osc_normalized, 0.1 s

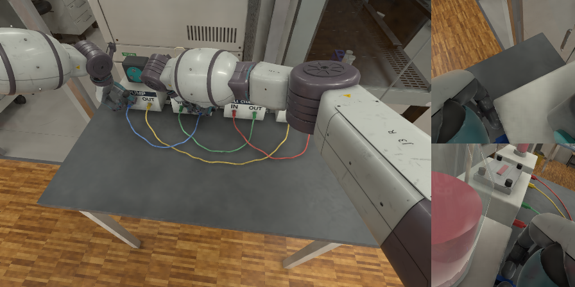R 748 139 35, 21 5 -98, 0 -100 -5, 0, tips 24 44 133, 27 70 135, 9 56 79. L 750 431 35, 17 -49 -85, -1 -87 50, 13, tips 24 -35 134, 26 -82 135, 8 -54 93. Base. Head 7 53. Camera 163 9 629, 60 7 -80, 12 -99 0

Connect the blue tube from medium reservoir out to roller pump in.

[0.004, 0.002, 0.000, 0.000, 0.000, 0.000, 1.00, 0.000, 0.000, 0.000, 0.000, 0.000, 0.000, 0.000, 0.000, 0.000, 0.000, 0.000, 0.000, 0.000, 0.000, 0.000, 0.79, 0.000, 0.000, 0.000, 0.000, 0.000, 0.000, 0.000, 0.000, 0.000, 0.000, 0.000, 0.000, 0.000, 0.000]
